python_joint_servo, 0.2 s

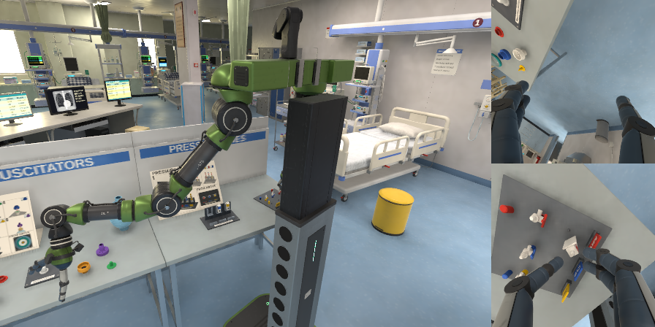R joints 55 3 80 40 -81 90, 369 -503 838, 0 0 -100, -87 -49 0, 28, tips 0 -23 145, 12 23 146, -12 22 146. L joints 63 33 61 -27 -97 -37, 320 820 987, 18 44 -88, -89 -30 -34, 126, tips 0 75 145, 12 -73 147, -12 -73 147. Torso joints 771. Base. Camera -603 794 1717, 67 -63 -39, -68 -73 2
right.servo_j([0.952, 0.050, 1.399, 0.704, -1.416, 1.574])
right.gripper.move(0.028)
right.move_thumb(0.000, -0.023, 0.145)
right.move_index(0.012, 0.023, 0.146)
right.move_middle(-0.012, 0.022, 0.146)
left.servo_j([1.107, 0.581, 1.064, -0.475, -1.697, -0.647])
left.gripper.move(0.126)
left.move_thumb(0.000, 0.075, 0.145)
left.move_index(0.012, -0.073, 0.147)
left.move_middle(-0.012, -0.073, 0.147)
torso.move(0.771)
base.move(0.000, 0.000, 0.000)

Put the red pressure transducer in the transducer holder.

right.servo_j([0.951, 0.064, 1.331, 0.710, -1.377, 1.533])
right.gripper.move(0.017)
right.move_thumb(0.000, -0.018, 0.145)
right.move_index(0.012, 0.017, 0.146)
right.move_middle(-0.012, 0.017, 0.146)
